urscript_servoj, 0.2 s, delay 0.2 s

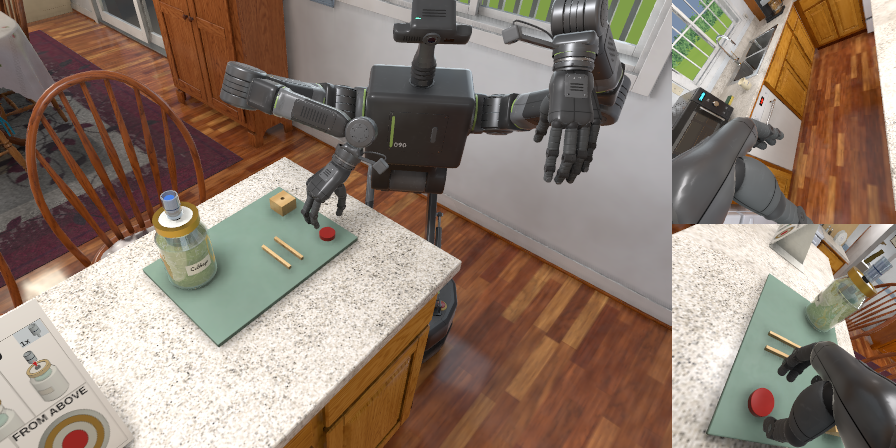R joints 135 42 -112 128 -94 101 -52, 415 -210 76, 0 0 -100, 64 -76 0, 54, tips 15 13 124, 24 81 126, 6 81 126, -10 40 66, -22 39 60. L joints 134 27 -72 64 -98 106 -145, 543 190 377, 0 0 -100, -100 0 0, 96, tips 15 12 123, 21 -106 124, 4 -106 125, -13 -107 122, -28 -104 102. Torso joints 208. Base. Camera 1244 -86 832, -73 -9 -68, -12 99 0
servoj([2.3539, 0.7275, -1.9469, 2.2323, -1.6435, 1.7683, -0.9028]) # right
rq_move(112) # right
set_thumb([0.015, 0.013, 0.124]) # right
set_index([0.024, 0.081, 0.126]) # right
set_middle([0.006, 0.081, 0.126]) # right
set_ring([-0.010, 0.040, 0.066]) # right
set_little([-0.022, 0.039, 0.060]) # right
servoj([2.3397, 0.4781, -1.2649, 1.1132, -1.7124, 1.8418, -2.5259]) # left
rq_move(0) # left
set_thumb([0.015, 0.012, 0.123]) # left
set_index([0.021, -0.106, 0.124]) # left
set_middle([0.004, -0.106, 0.125]) # left
set_ring([-0.013, -0.107, 0.122]) # left
set_little([-0.028, -0.104, 0.102]) # left
set_torso([0.208])
set_base([0.000, 0.000, 0.0000])

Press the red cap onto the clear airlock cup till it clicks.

servoj([2.3399, 0.7239, -1.9526, 2.2339, -1.6528, 1.7610, -0.8909]) # right
rq_move(113) # right
set_thumb([0.015, 0.012, 0.124]) # right
set_index([0.023, 0.081, 0.126]) # right
set_middle([0.006, 0.081, 0.125]) # right
set_little([-0.021, 0.039, 0.059]) # right
servoj([2.3367, 0.4803, -1.2650, 1.1174, -1.7121, 1.8401, -2.5238]) # left
set_torso([0.209])
set_base([0.000, 0.000, 0.0003])
